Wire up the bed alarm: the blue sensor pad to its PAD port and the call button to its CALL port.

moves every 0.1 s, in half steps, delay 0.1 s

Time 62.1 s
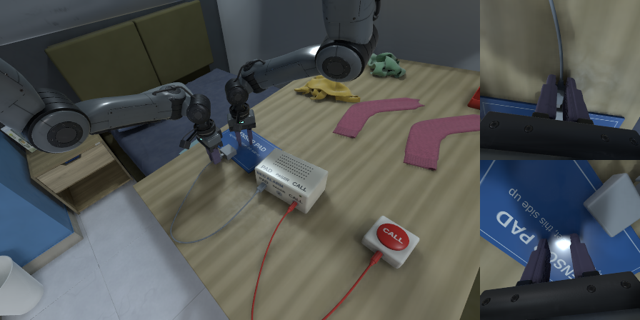C544 R483638414499600499400499492032e545547370 L452638395501600500440501580015e403545337

L510498510
L512498511
R498516498 L515498509
L517498509
L518498512
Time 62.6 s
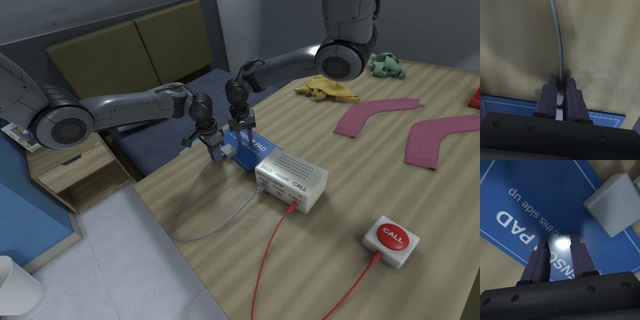C544 R483638414499600500400499492032e545547370 L453638396501600500440501580015e404545339

L518498512
R500500500500500500500 L500500500500500500500
R499500494 L497498495500500498500
L495500493
hold
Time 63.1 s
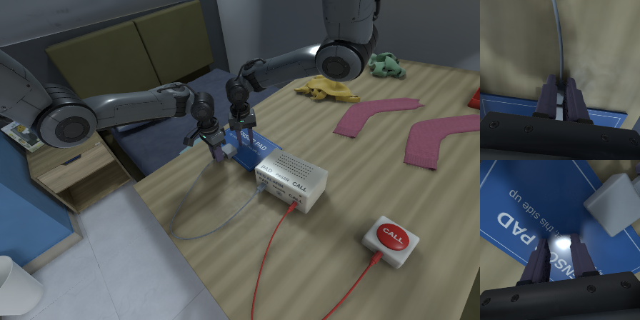C544 R483638415499600499400499492032e545547370 L454638397501600500440501580015e405545339

hold
hold
L498500500502500498500
L496500497
hold
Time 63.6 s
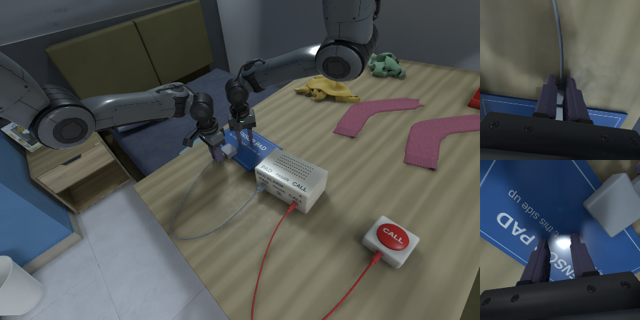C544 R483638415499600500400499492032e545547370 L454638397502600500440501580015e404545339

hold
hold
L500498500500500500517
hold
hold
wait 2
